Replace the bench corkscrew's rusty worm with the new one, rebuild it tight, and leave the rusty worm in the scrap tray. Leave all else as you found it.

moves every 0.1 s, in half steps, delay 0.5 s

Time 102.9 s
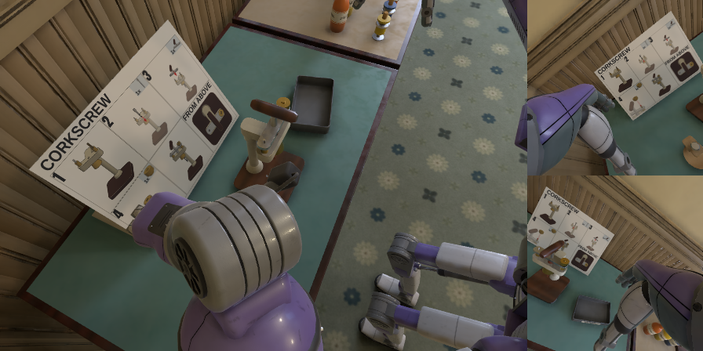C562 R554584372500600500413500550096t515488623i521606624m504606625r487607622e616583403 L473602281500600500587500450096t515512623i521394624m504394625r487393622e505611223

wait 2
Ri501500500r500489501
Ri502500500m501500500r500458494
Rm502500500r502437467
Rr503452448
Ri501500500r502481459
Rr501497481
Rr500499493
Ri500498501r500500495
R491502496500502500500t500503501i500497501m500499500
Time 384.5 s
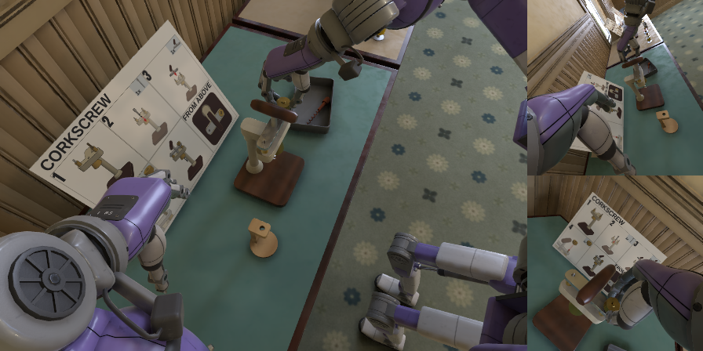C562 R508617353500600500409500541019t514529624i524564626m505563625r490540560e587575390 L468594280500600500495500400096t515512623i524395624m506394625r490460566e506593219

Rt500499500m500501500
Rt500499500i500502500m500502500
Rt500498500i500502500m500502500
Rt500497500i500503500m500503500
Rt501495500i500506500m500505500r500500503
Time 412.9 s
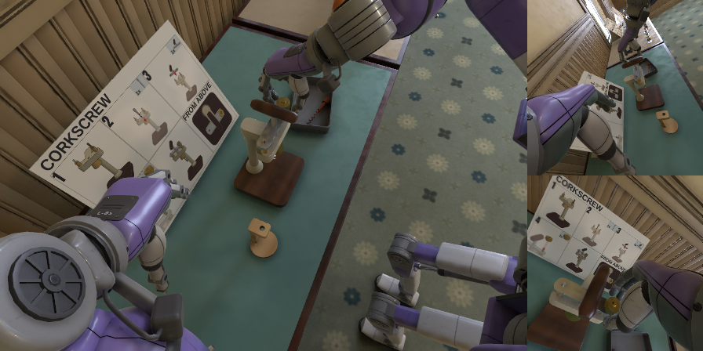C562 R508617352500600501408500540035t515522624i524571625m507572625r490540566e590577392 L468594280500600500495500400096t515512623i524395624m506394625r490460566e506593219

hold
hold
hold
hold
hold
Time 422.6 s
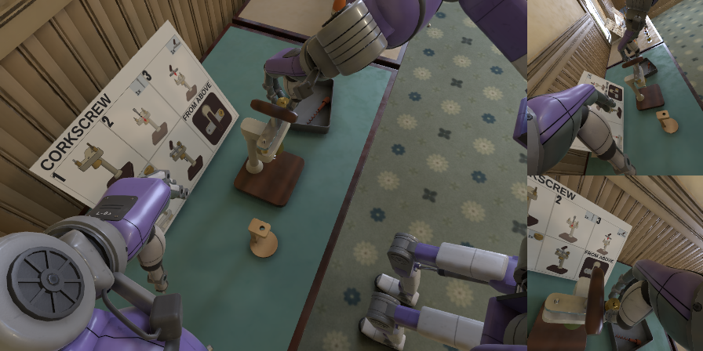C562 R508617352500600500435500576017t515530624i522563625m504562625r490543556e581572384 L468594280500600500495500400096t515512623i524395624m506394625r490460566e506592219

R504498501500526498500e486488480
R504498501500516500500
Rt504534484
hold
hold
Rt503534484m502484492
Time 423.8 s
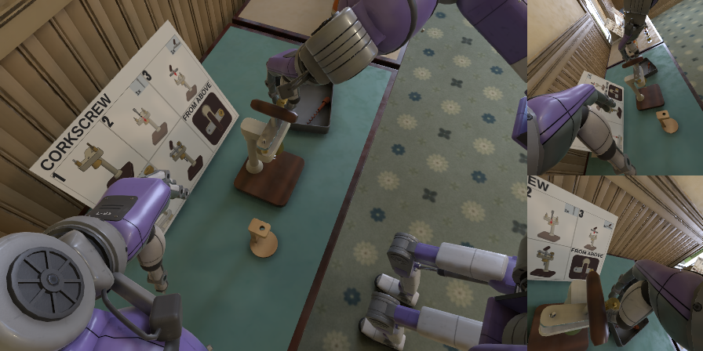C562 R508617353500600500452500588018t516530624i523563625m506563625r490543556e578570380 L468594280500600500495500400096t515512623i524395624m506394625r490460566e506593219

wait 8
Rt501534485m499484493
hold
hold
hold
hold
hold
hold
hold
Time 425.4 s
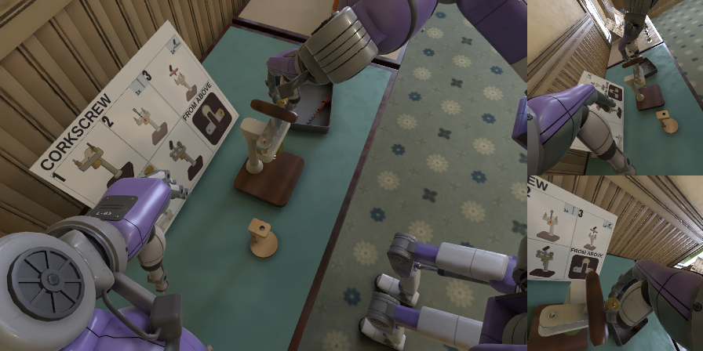C562 R508617353500600500452500588018t516530624i523563625m507563625r490543556e577570380 L468594280500600500495500400096t515512623i524395624m506394625r490460566e506593219

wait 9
Rt500518494i499489496m499491496
Rt501500500i500499500m500499500
Rt500499500i500501500m500501500
Rt500499500i499501500m501501500
Rt499499500i499501500m500502500
Rt500498500i499502500m500502500
Rt499493500i500506499m500507499r500498504
Rt500495500i501507499r500497506
Rt500497500i501504500m499504500r500497507
Ri501500500m499500500r500499505
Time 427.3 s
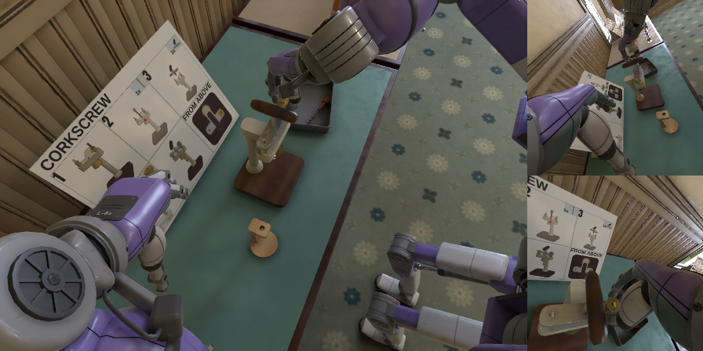C562 R508617353500600500452500588023t516528624i523566626m507566626r490543556e578570380 L468594280500600500495500400096t515512623i524395624m506394625r490460566e506593219

R500500500500482500500r500500504
R498502500500450500500
R498502501500426500500
R500500502500418500500
R502500500500416500500
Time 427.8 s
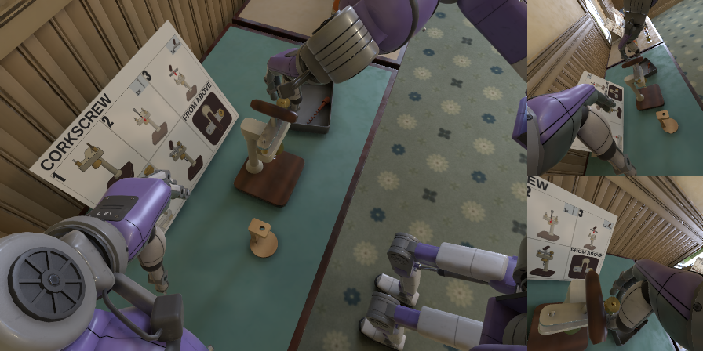C562 R508617353500600500452500588035t515522624i524572625m506572625r490540563e578570380 L468594280500600500495500400096t515512623i524395624m506394625r490460566e506593219

R500500500500416500500
R500500500500436502500
R500500502500468502500
hold
R500500500498500500500
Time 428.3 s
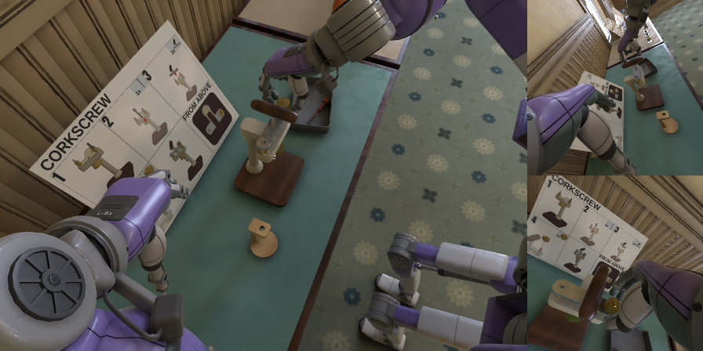C562 R508617353500600501409500542034t515522624i524571625m506571625r490540566e588575391 L468594280500600500495500400096t515512623i524395624m506394625r490460566e506593219

hold
hold
hold
hold
hold
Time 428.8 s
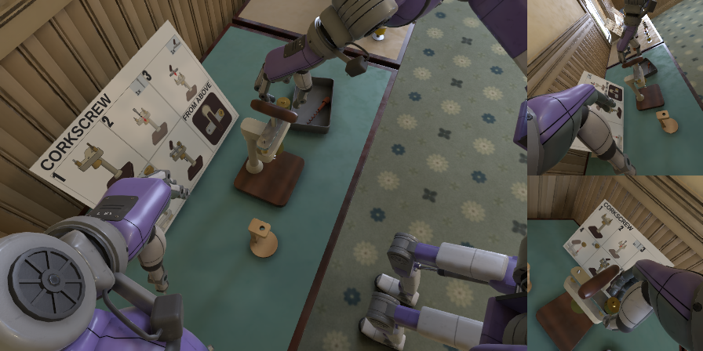C562 R508617353500600500401500514034t515522624i524571625m506571625r490540566e593579395 L468594280500600500495500400096t515512623i524395624m506394625r490460566e506593219

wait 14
Rt500501500i500498500m500498500
Rt500504500i500495500m500496500
Rm500496500
Rt500504500i500495500m500496500
Rt500504500i500495500m500496500
Ri500495500m500496500
Rt499504500i499500500m500495500
Rt500505499i499497499m500498499
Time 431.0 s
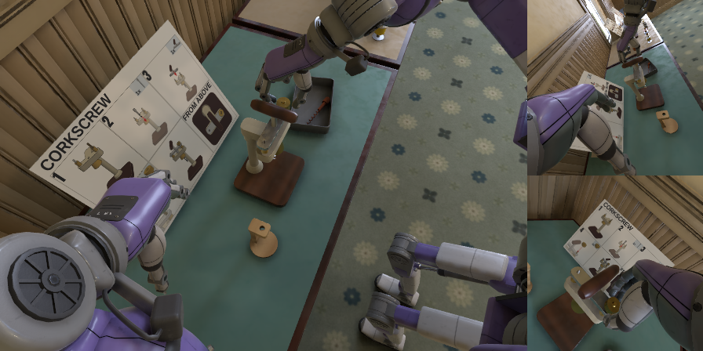C562 R508617353500600500401500514027t515525624i524567625m506568625r490540566e593579395 L468594280500600500495500400096t515512623i524395624m506394625r490460566e506593219

Rt502519494i498489497m500492496r500500498
Rt503527490i498485495m500488494r500500497
R500500500500502500500r500500497
R500500500500516500500i498485495m499487495r500500497
R500500500500534500500r500500497e487480486
R500500500500542500500r500500497
R500500500500544500500
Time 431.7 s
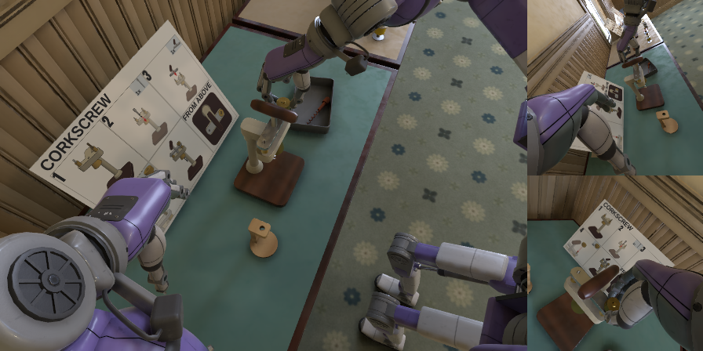C562 R508617353500600500401500514019t515530624i524564626m506564625r490540564e593579395 L468594280500600500495500400096t515512623i524395624m506394625r490460566e506593219

R500500500500544500500t505526490r500501497
R500500502500544498500t506529488i497484494m500485493
R500500502502528499500t507533485i497483493m499483492
R500500502502510500500t508536483i496481493m499482492r500501499
Rm499482491
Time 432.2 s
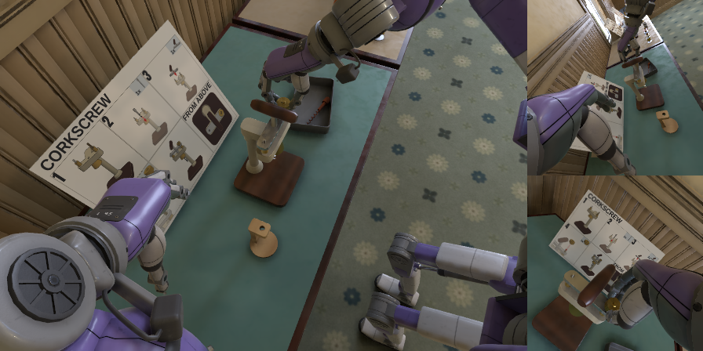C562 R508617353500600500408500538018t514530624i524562625m506564625r490540560e589575391 L468594280500600500495500400096t515512623i524395624m506394625r490460566e506593219

Rt509536483r500501499
Ri496481492
hold
R501500502
hold
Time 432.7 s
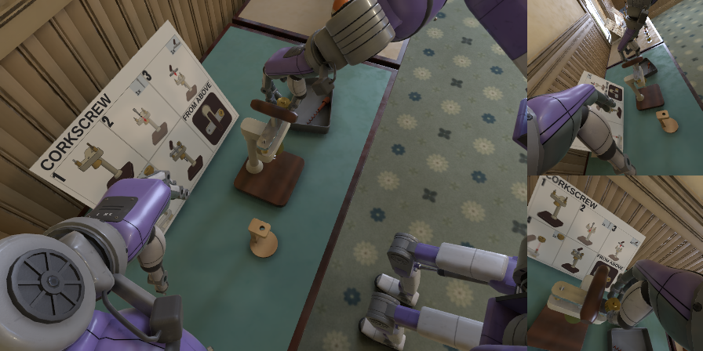C562 R508617352500600500420500560017t512531624i525562625m506563625r490542557e585573388 L468594280500600500495500400096t515512623i524395624m506394625r490460566e506593219

hold
Rt510536482
hold
hold
hold
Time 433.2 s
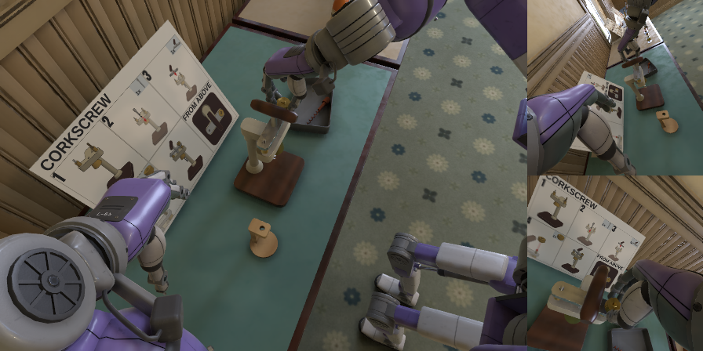C562 R508617352500600500420499560017t513530624i524562625m506563625r490543556e585573388 L468594280500600500495500400096t515512623i524395624m506394625r490460566e506593219

hold
hold
hold
hold
hold
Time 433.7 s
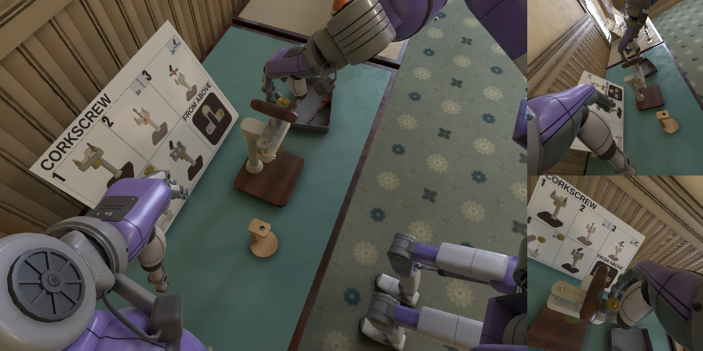C562 R508617353500600500420499560017t514531624i524562625m506563625r490543556e585573388 L468594280500600500495500400096t515512623i524395624m506394625r490460566e506593219

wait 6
Rt510536483i496480492m499482492
hold
hold
hold
hold
hold
Rt507536482i498479491m501484492
hold
hold
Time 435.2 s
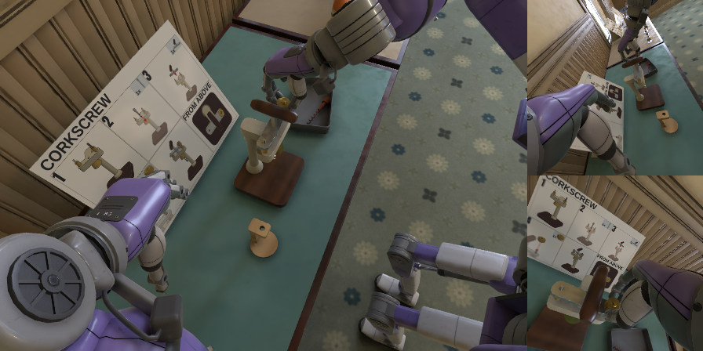C562 R508617353500600500420499560017t516530624i522563626m504562625r490543556e585573388 L468594280500600500495500400096t515512623i524395624m506394625r490460566e506593219

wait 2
R500500500500504500500t505536483
R500500500500518500500
R500500500500532500500
R500500500500538500500
R500500500500538500500
R500500502500538498500
R501500502500536498500t511536483i497480492m499481491
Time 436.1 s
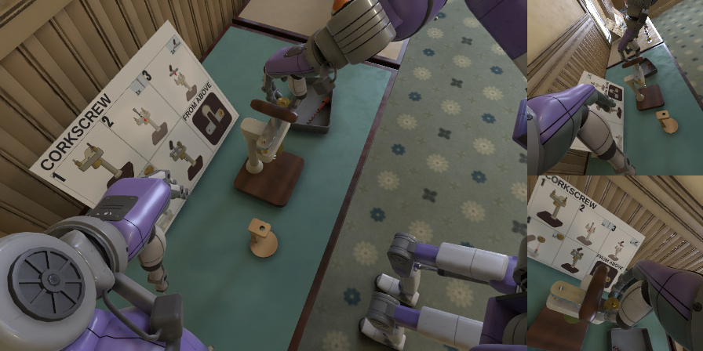C562 R508617353500600500421500562017t516530624i523563625m506562625r490543556e584573387 L468594280500600500495500400096t515512623i524395624m506394625r490460566e506593219

R501500502500522500500
R501500502500508500500
Rt514536483i496482493
hold
hold
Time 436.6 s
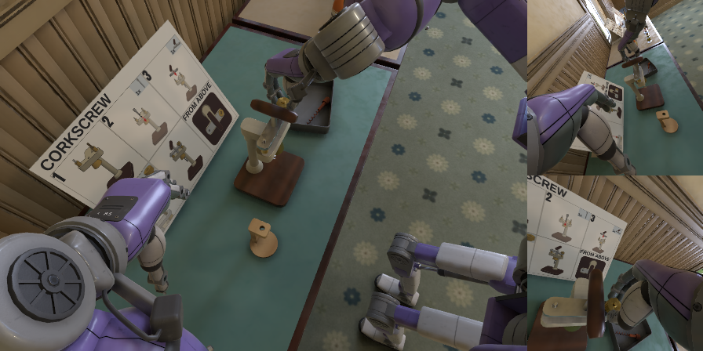C562 R508617352500600500446500584017t511531623i524562625m507564625r490543556e578571381 L468594280500600500495500400096t515512623i524395624m506394625r490460566e506593219

Rt514537482m497480490
hold
hold
Rt515537482i495481492
hold
hold
Rt516537481m496479490
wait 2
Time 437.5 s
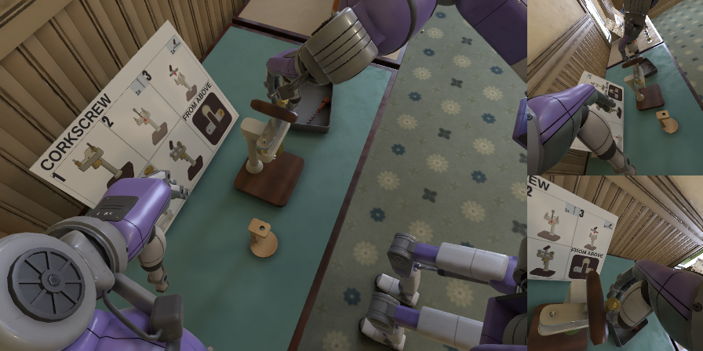C562 R508617353500600500451500587017t513530624i527561625m509564625r490543556e577571380 L468594280500600500495500400096t515512623i524395624m506394625r490460566e506593219

hold
hold
Rt516538481
hold
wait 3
Rt513531486i494484493m497483491
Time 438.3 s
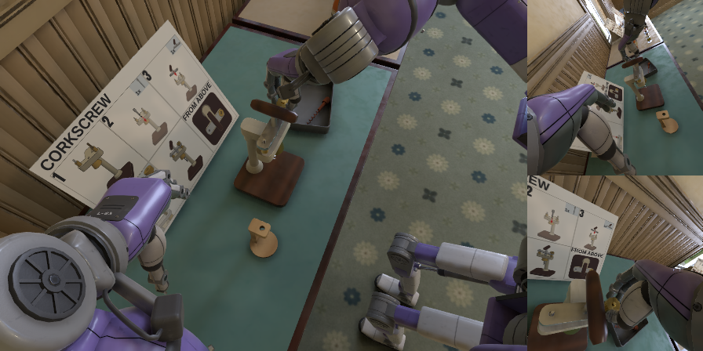C562 R508617353500600500451500587017t514530624i527561625m509564625r490543556e577571381 L468594280500600500495500400096t515512623i524395624m506394625r490460566e506593219

Rt506513496i497494498m498493497
Rt500499500i501500500m500501500
Ri501501500
Rt500499500i501502500m501502500
R500500500500502500500t501499500i500502500m501502500
Rt501496500i500506500m500505500r500500501
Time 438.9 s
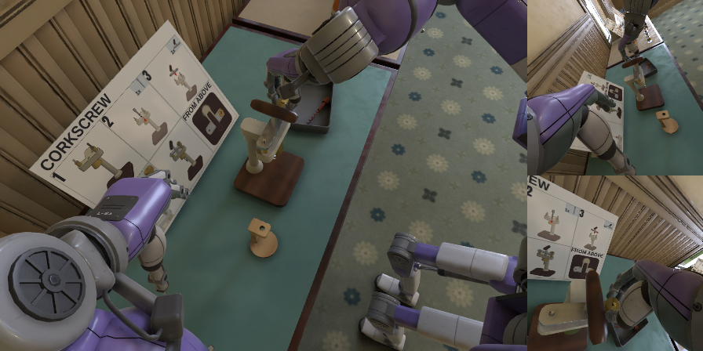C562 R508617353500600500451500587018t514529624i526561625m508564625r490543556e577571381 L468594280500600500495500400096t515512623i524395624m506394625r490460566e506593219

Rt501492500i499509500m499507500r500499505
Rt501494500i498507500m498505500r500499505
Rt500498500i497504500m498502500r500499505
Rr500499505
Rr500499504
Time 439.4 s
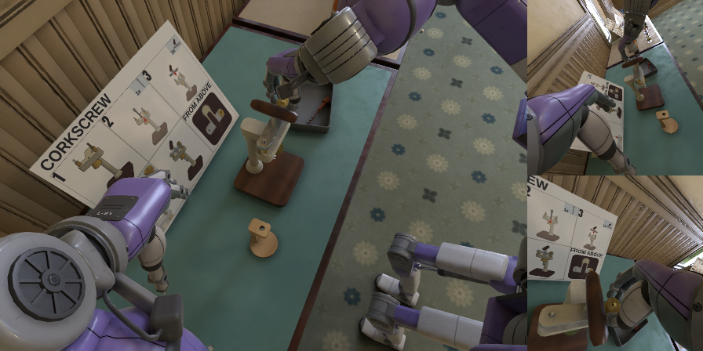C562 R508617353500600500452500588026t514526624i527565625m509568625r490543556e577571380 L468594280500600500495500400096t515512623i524395624m506394625r490460566e506593219

Rr500499503
hold
hold
hold
hold
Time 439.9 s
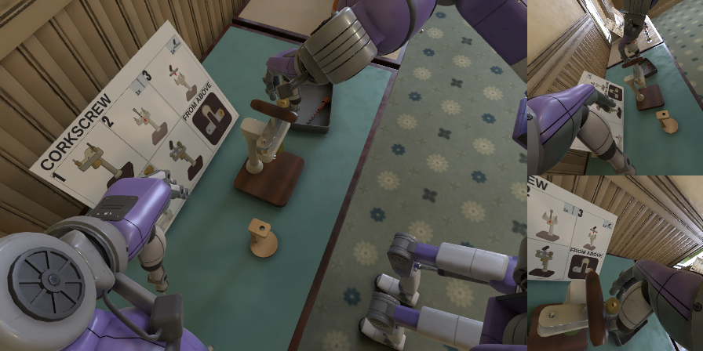C562 R508617353500600500452500588037t515521624i524572625m507573625r490541565e577571380 L468594280500600500495500400096t515512623i524395624m506394625r490460566e506593219

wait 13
R500494500
R502488499500498500500
R500478498
R500466500500498500500t500499500i500501500m499501500
R500454502500496500500
R503446503500494500500t500497500i500503500m500503500e514470495
R515442508500492500500t500496500i500504500m500504500
R529446516500490500500t500497500i500503500m500503500
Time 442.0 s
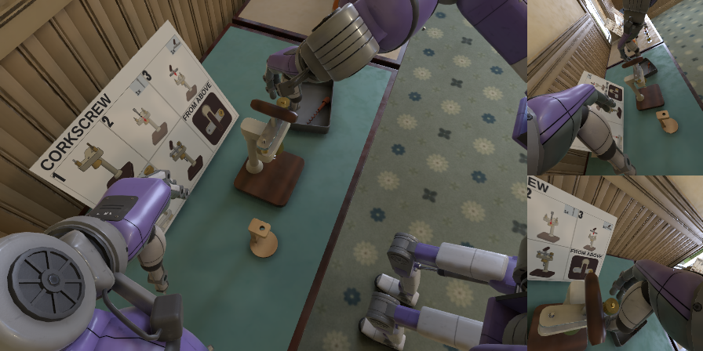C562 R508615353500600500452500588037t515521624i524572625m507573625r490540566e577570380 L468594280500600500495500400096t515512623i524395624m506394625r490460566e506593219

R551458527500486500500t500493500i500507500m500507500
R566472535500484500500t500498500i500502500m500502500
R571478536500484500500t500494500i500506500m500506500
R574474533500484500500t500498500i500502500m500502500
R572474534500484498500t500493500i500507500m500507500
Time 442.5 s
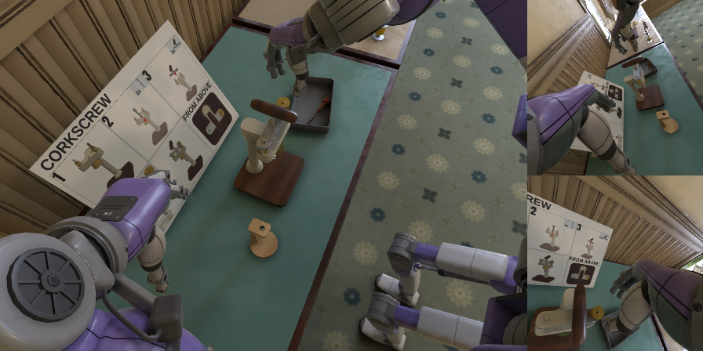C562 R511600354500600500446500584045t515517624i524577625m506577625r490540566e583563381 L468594280500600500495500400096t515512623i524395624m506394625r490460566e506592219

R567476535499484498500t500498500i500502500m500501500
R560478533499486498500t500494500i500506500m500506500
R552482530500488498500t501498500i500502500m500502500
R542486523500490498500t501493500i500506500m500507500
R531490516500492500500t500498500i500502500m500502500
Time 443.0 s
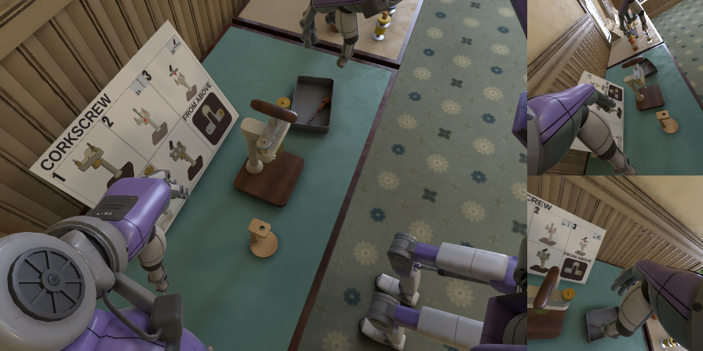C562 R530593364499600501434499575058t515510624i524584625m506584625r490540566e603564393 L468594280500600500495500400096t515512623i524395624m506394625r490460566e506593219

R522494510t500493500i500506500m500506500
R513496505500498498500t500489500i500510500m500510500
R505498503500498498500t500485499i500513499m500515500
Ri500510499e508496500
hold
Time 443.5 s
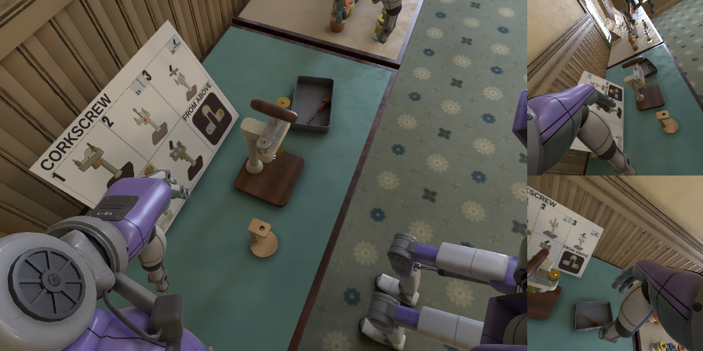C562 R544589371499600500426499567072t515503624i524591625m506591625r490540566e617568399 L468594280500600500495500400096t515512623i524395624m506394625r490460566e506593219

hold
R500500500
hold
hold
hold
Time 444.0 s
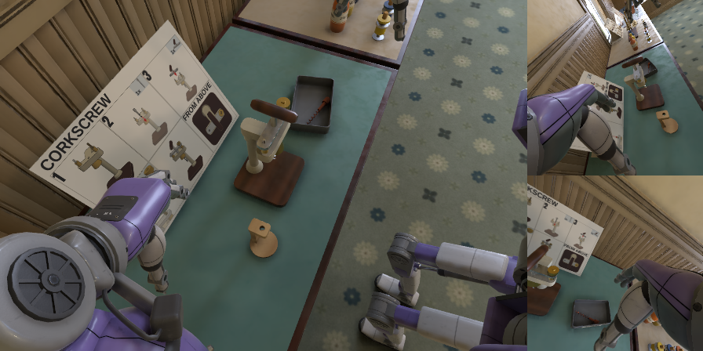C562 R545588371500600500425500566096t515488623i524606624m506606625r490540566e619567399 L468594280500600500495500400096t515512623i524395624m506394625r490460566e506592219

hold
hold
hold
hold
hold
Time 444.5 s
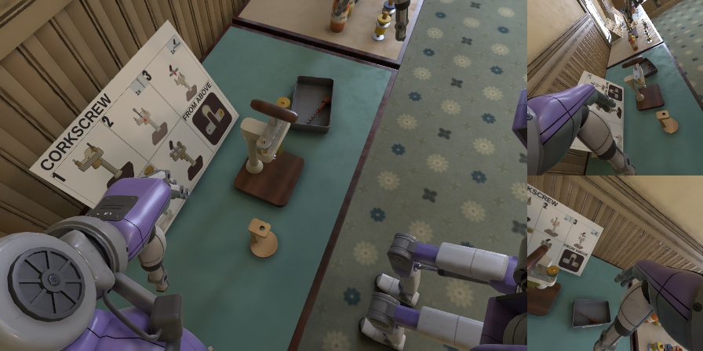C562 R545588371500600500425500566096t515488623i524606624m506606625r490540566e619567399 L468594280500600500495500400096t515512623i524395624m506394625r490460566e506592219

hold
hold
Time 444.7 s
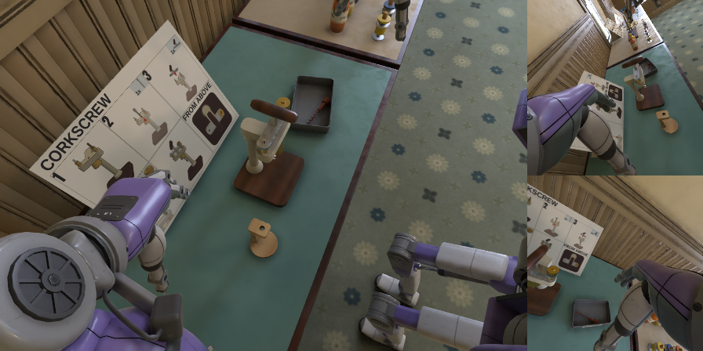C562 R545588371500600500425500566096t515488623i524606624m506606625r490540566e619567399 L468594280500600500495500400096t515512623i524395624m506394625r490460566e506592219

hold
hold
hold
hold
hold
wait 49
done
